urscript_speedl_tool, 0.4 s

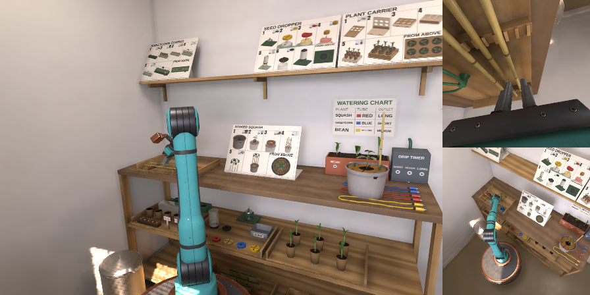R -365 440 1636, -54 79 29, -48 0 -88, 18. Base. Camera 501, -1 22 98, 100 5 0

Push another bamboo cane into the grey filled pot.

speedl(in_tool([0.029, 0.003, 0.040, 0.00, 0.00, 0.00]), a=5)
rq_move(212)
set_base([0.000, 0.000, 0.000])
